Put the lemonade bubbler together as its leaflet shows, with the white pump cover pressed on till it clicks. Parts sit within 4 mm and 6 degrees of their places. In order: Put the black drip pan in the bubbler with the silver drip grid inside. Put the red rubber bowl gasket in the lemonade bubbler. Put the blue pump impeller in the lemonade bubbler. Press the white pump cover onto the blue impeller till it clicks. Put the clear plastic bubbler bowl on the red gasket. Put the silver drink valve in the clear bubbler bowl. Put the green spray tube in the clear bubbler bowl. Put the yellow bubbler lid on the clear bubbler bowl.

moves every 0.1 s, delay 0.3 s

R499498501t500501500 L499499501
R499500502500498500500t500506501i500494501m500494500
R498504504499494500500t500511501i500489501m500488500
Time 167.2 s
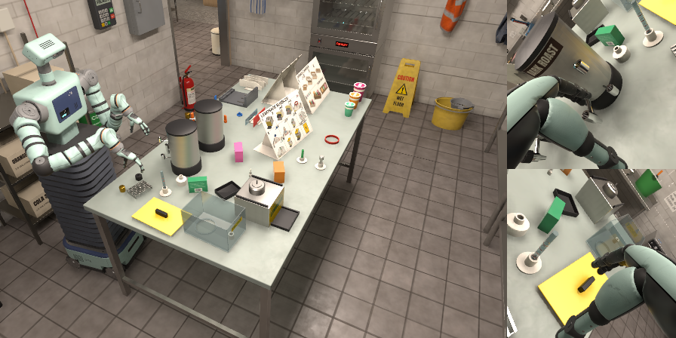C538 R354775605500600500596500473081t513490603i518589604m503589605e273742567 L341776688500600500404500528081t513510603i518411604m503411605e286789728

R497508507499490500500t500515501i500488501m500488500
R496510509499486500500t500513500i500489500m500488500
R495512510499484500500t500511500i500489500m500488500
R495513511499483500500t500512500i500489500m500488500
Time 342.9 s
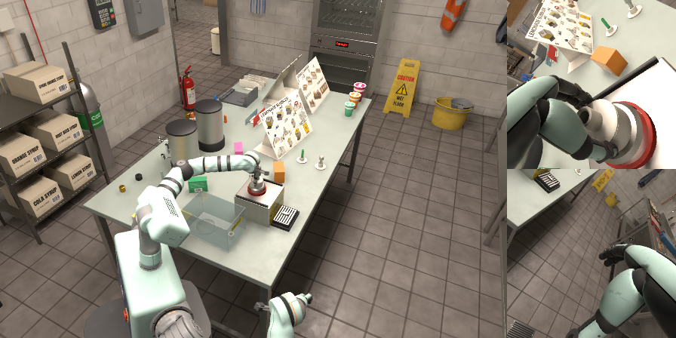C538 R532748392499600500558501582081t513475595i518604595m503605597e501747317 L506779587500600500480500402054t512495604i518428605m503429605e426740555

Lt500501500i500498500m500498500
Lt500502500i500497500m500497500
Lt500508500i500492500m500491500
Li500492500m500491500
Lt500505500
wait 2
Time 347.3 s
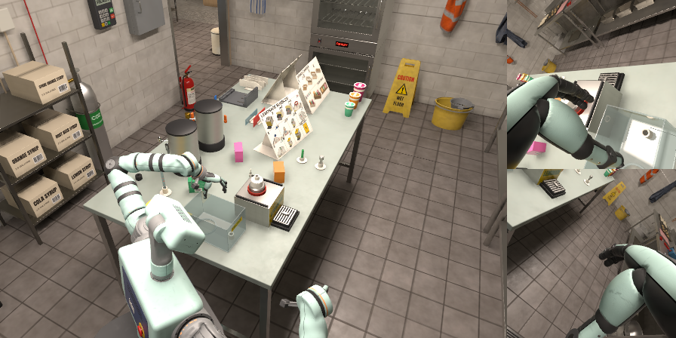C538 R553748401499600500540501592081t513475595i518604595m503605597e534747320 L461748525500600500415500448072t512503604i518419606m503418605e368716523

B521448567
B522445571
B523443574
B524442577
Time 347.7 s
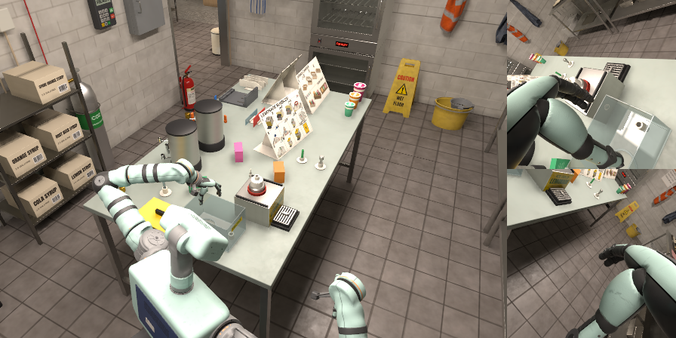C538 R570748412500600500524501597081t513475595i518604595m503605597e569747330 L458748518500600500425500434072t512503604i518419606m503418605e367716498

B525440579
B525438580
B526438581
B526438582
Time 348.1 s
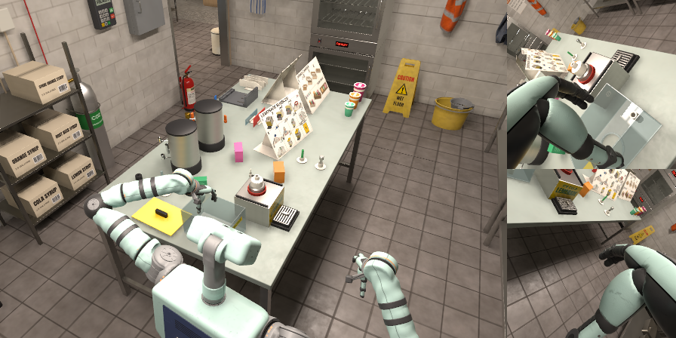C538 R590748431500600499500501600081t513475595i518604595m503605597e608747352 L456748508500600500443500418072t512503604i518419606m503418605e372716466

B526437582
B526438581
B525439580
B524440578
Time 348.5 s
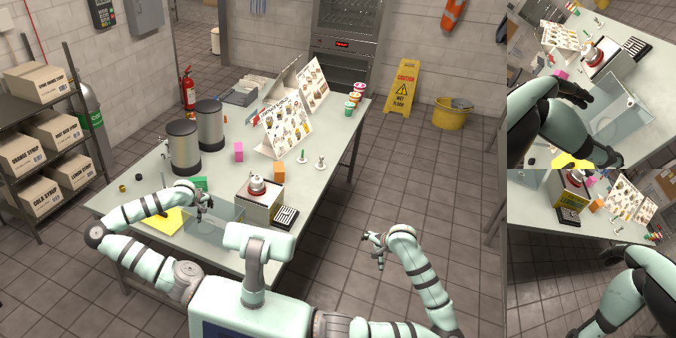C538 R605748456500600499475501597081t513475595i518604595m503605597e643747385 L456748497500600500465500406072t512503604i518419606m503418605e386716435

B524443575
B523445572
B521447569
B523450568
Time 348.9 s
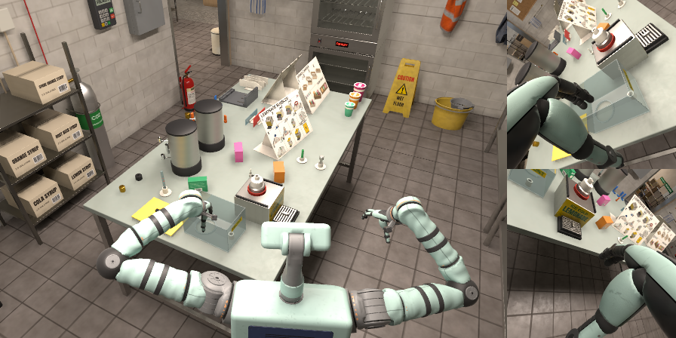C538 R614748484500600499452501588081t513475595i518604595m503605597e667747423 L459748487500600500489500401072t512503604i518419606m503418605e405716410

B519454560
B516457555
B514461550
R497501499 B512465544
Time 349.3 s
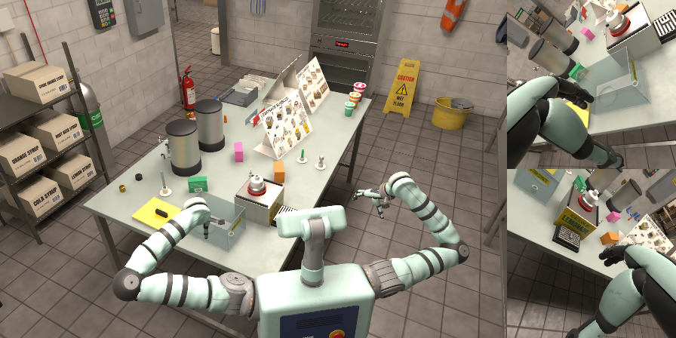C538 R614747508500600499435501576081t513475595i518604595m503605597e681749457 L462748479500600500509500400072t512503604i518419606m503418605e426715392

B511470538
B509475532
R507501495 B507480526
B505485520
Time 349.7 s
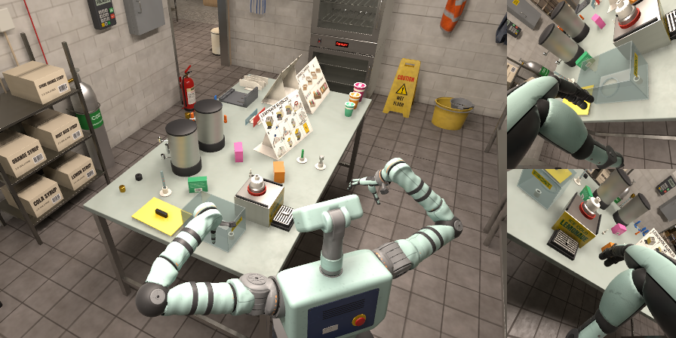C538 R612747525501600499425501566081t513475595i518604595m503605597e686749483 L465748475500600500524500403072t512503604i518419606m503418605e444715382

B504491513
B503495506
B503495504
R489496495 B507490507
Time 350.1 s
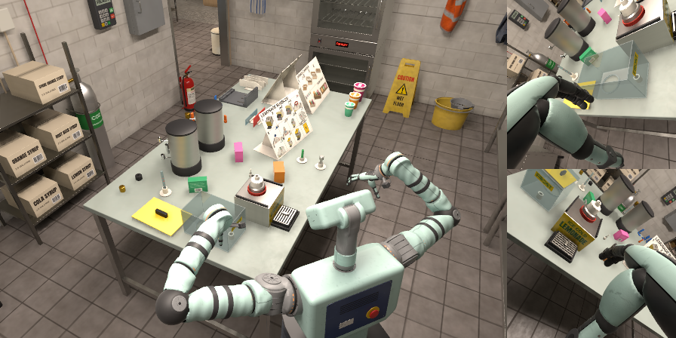C538 R615748532499600499421500561081t513475595i518604595m503605597e686747495 L472747472499600500530500405072t512503604i518419606m503418605e452715378

R496497496 B512482514
B516474521
B520467526
B524462530
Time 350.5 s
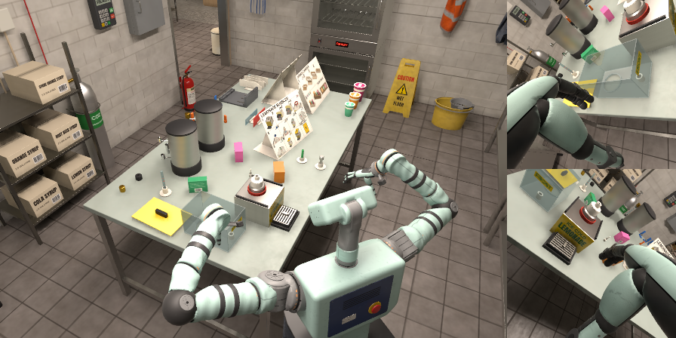C538 R610747537501600499419501559081t513475595i518604595m503605597e686745503 L469748474501600500532500405072t512503604i518419606m503418605e457714377

L496502495 B528458535
B531453539
B534449543
B536447545
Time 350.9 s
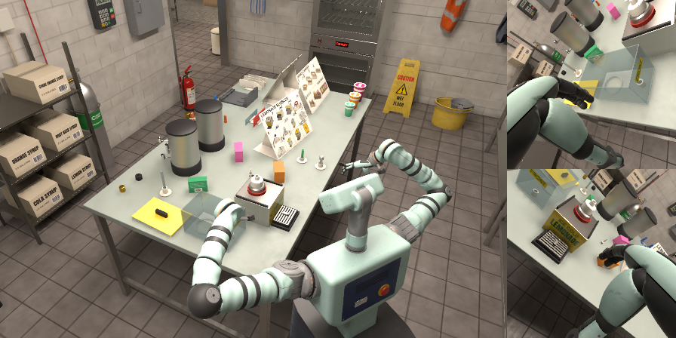C538 R611747558500600500413500550081t513475595i518604595m503605597e689745530 L477747480500600501542501409072t512503604i518419606m503418605e473714382

B537445545
L499501493 B537444545
B536446544
B533450542
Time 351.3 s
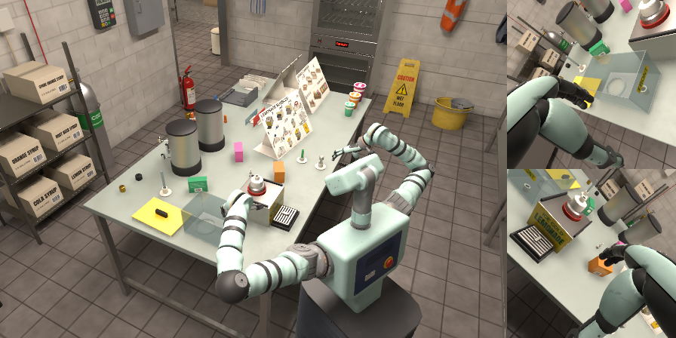C538 R606748588500600499407501537081t513475595i518604595m503605597e687745569 L484748492500600500555500416072t512503604i518419606m503418605e493714392

L498501508 B531453539
B529456535
R500500503 B525461531
L501498496 B521468526
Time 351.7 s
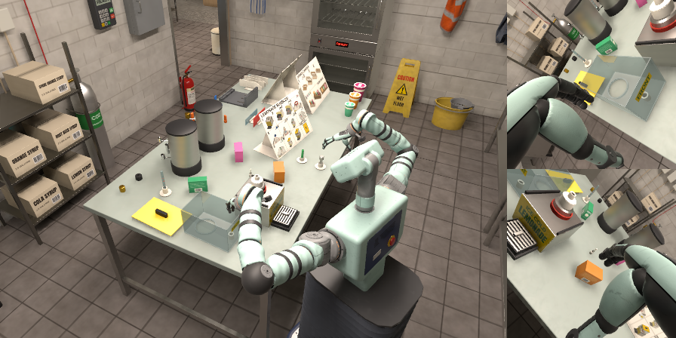C538 R598747608500600500404501527081t513475595i518604595m503605597e679747605 L488748499500600501564500423072t512503604i518419606m503418605e507716408

B515476519
B510484513
B505492507
hold
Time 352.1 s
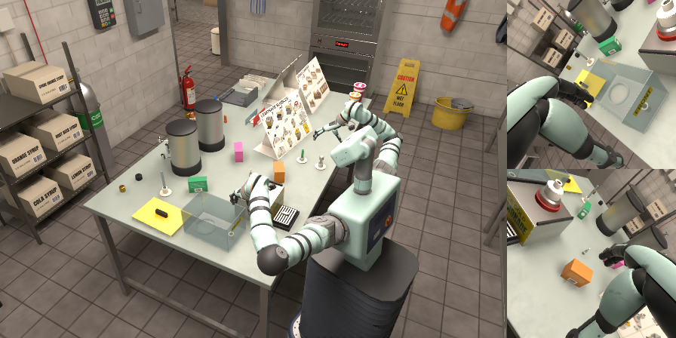C538 R592748626500600499402501518081t513475595i518604595m503605597e673747628 L492748508500600500570500429072t512503604i518419606m503418605e518715416

hold
hold
hold
hold
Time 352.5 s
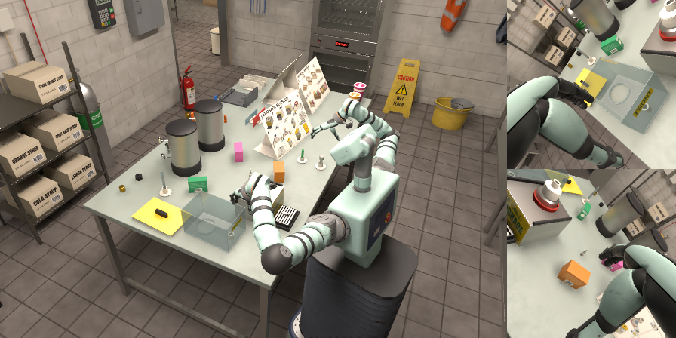C538 R591748627500600499402501517081t513475595i518604595m503605597e672747631 L491748508500600500571500429072t512503604i518419606m503418605e519715418

L495502503501504501500t500497500i500503500m500503500
L488506506502508502500t500491500i500508500m500509500
L482511508503511502500t500488500i500511500m500512500
L478514510504514503500t500489500i500511500m500512500
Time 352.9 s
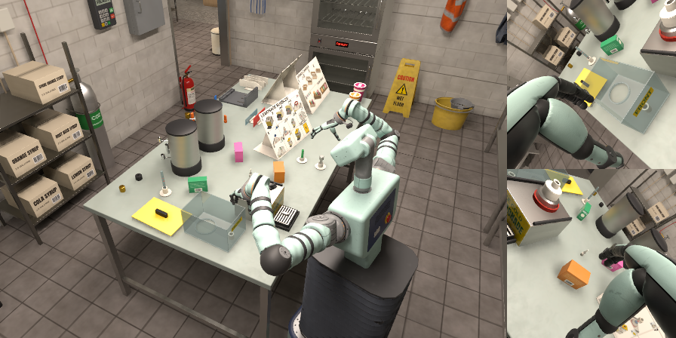C538 R591748627500600499402501518081t513475595i518604595m503605597e672747631 L490749509499600501569501427071t512503605i518419606m503419605e518716418

L475515512504516503500t500489500i500511500m500512500
L474515513504517503500t500497500i500502500m500501500
L474515513505516503500t501484498i500509499m500505499
L474515512506516503500t500498500i500503500m500503500
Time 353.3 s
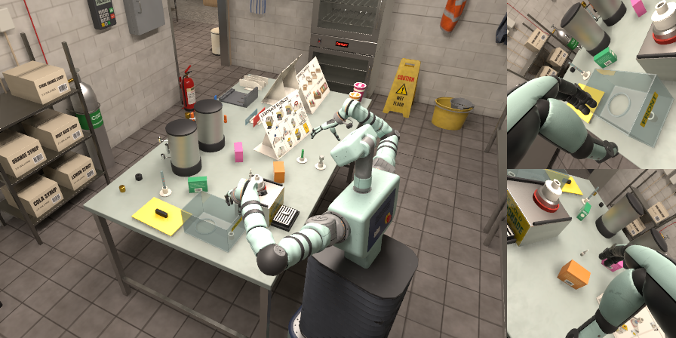C538 R591748627500600499402501518081t513475595i518604595m503605597e672747631 L481755514497600506552507415045t512490605i518432606m503433605e514718420

L474515512506516503500i500501500m500501500
L474515512505516502500t501488497i500510498m500506499
L474515512505517502500t500501500i500501500m500501500
L474516513505517502500i500499500
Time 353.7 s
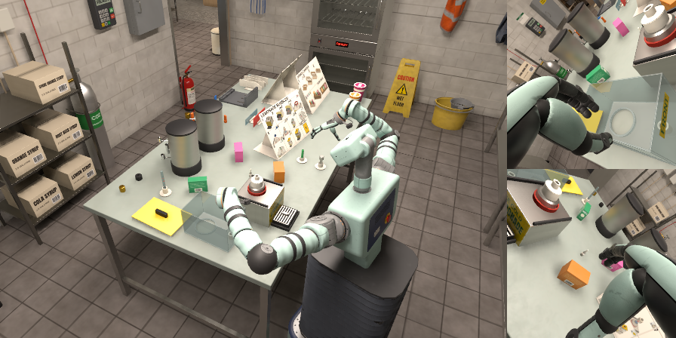C538 R591748627500600499402500518081t513475595i518604595m503605597e672747631 L469762520496599515529515405034t513483604i518437605m503437605e507724425

L473517513505516501500i500495501
L473518513505516501500
L475522512505515501500
L478525511505513501500
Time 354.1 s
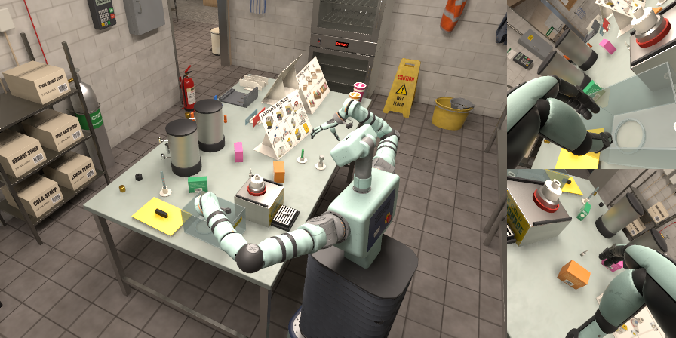C538 R591748627500600499402501518081t513475595i518604595m503605597e672747631 L457770527500597523503523403032t513483604i518438605m503438605e497735435

L486523507503509501500e490530525
L494517503501505501500e496524515
L499509500
hold
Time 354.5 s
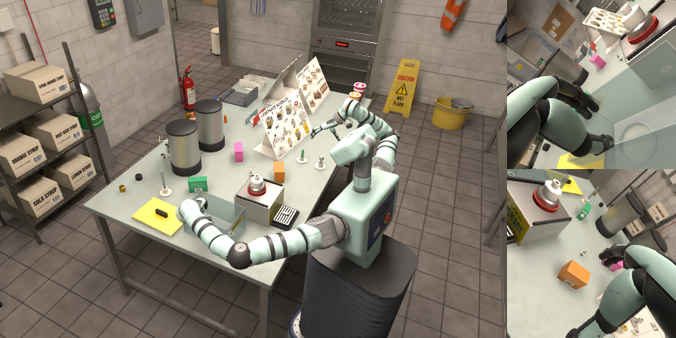C538 R590748627500600499402501518081t513475595i518604595m503605597e672747631 L447781532505596529484529406034t512484604i518437605m503438605e491748448

hold
hold
hold
hold
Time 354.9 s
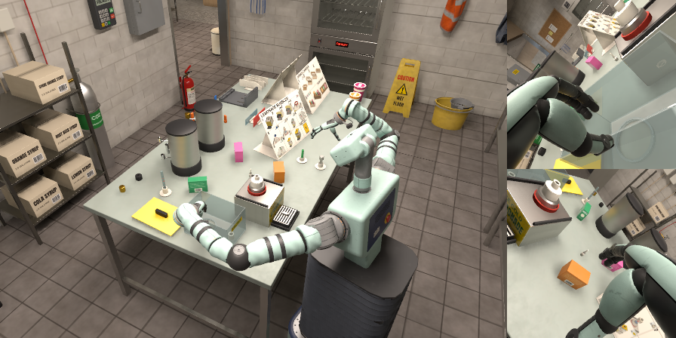C538 R591748627500600499402501518081t513475595i518604595m503605597e672747631 L447783532505596529482529406034t512484604i518437605m503438605e491751449

L501505500e500509503
L501512499e500516504
L501515499e501513502
L501515499
L501515499
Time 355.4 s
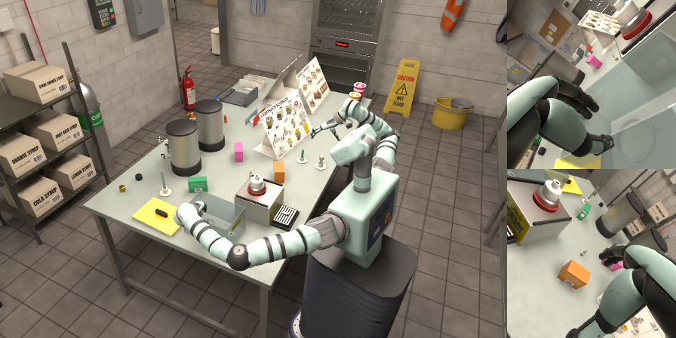C538 R591748627500600499402501518081t513475595i518604595m503605597e672747631 L447785532505596529482529406034t512484604i518437605m503438605e491754449

L501514499
L501514499
L502515499
L502515499
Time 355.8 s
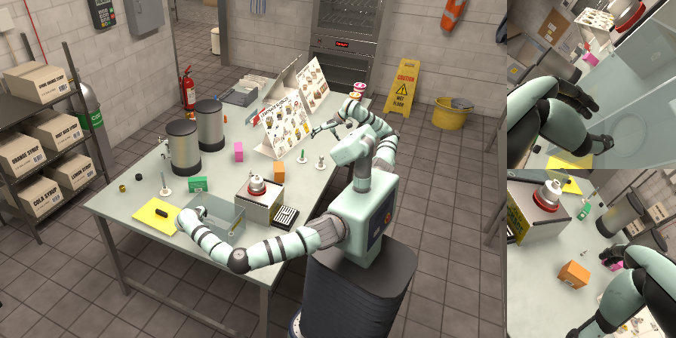C538 R591748627500600499402501518081t513475595i518604595m503605597e672747631 L446793532505596529482529406034t512484604i518437605m503438605e491758450

L501515499
L501514499
L501512499
L501506499
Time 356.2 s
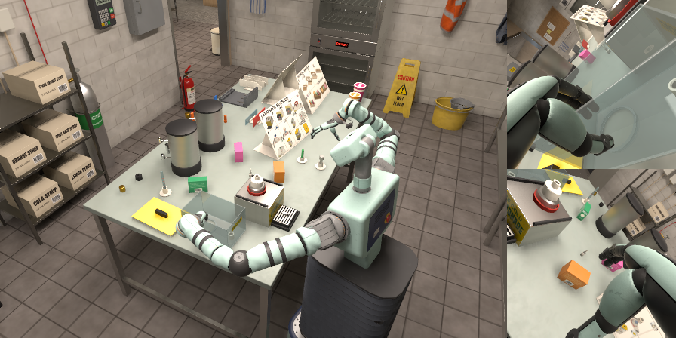C538 R591748627500600499402501518081t513475595i518604595m503605597e672747631 L447800532505596529482529406034t512484604i518437605m503438605e492762450

hold
L501498500
hold
Lt501493500i500506500m500507500
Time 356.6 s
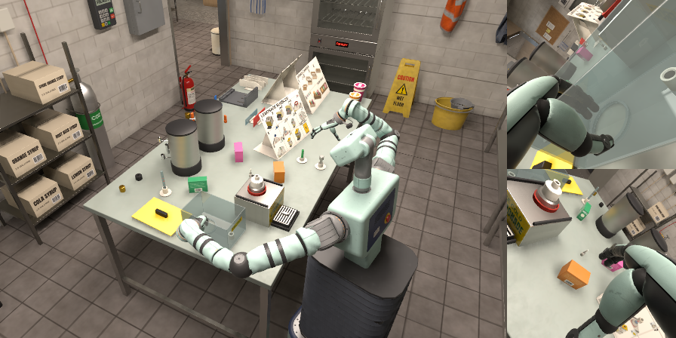C538 R591748627500600499402501518081t513475595i518604595m503605597e672747631 L447805532505596529482529406034t512484604i518437605m503438605e492764451

Lt502481499i501511500
Lt504471493i500519495
Lt506466483i500518494m500502500
Lt506468479i499518492
Lt506470477i498517491
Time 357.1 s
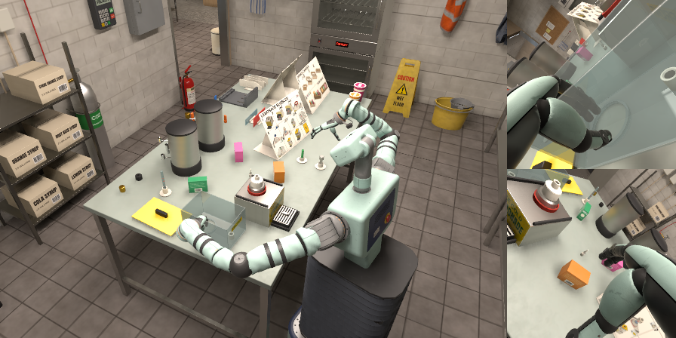C538 R591748627500600499402501518081t513475595i518604595m503605597e672747631 L447805532505596529482529406010t514469604i518448605m503444605e492764451

Lt506471476
hold
Lm501501500
hold
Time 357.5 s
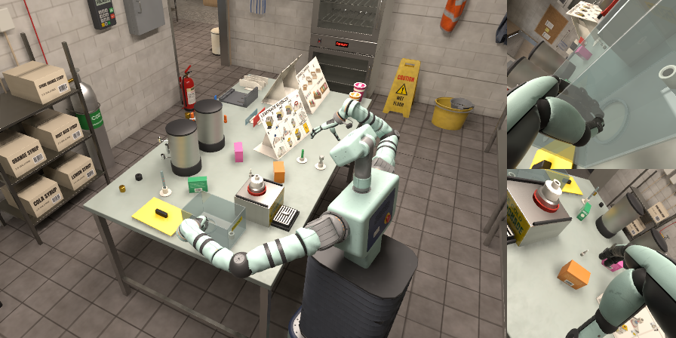C538 R591748627501600499402501518081t513475595i518604595m503605597e672747631 L446805532505596528482528406000t515461600i520453603m503444605e492764451

Lm501502500
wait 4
L502496500
L502495500
hold
hold
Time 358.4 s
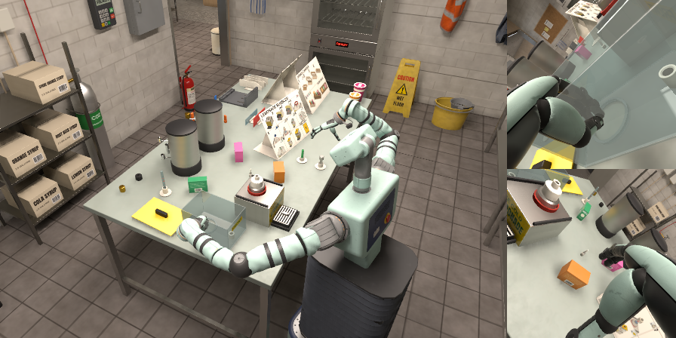C538 R591748627501600499402501518081t513475595i518604595m503605597e672747631 L447805532504596527482528406000t515461599i520453603m505445605e492764451

L502487499
L502478499
L502469500
L502463499
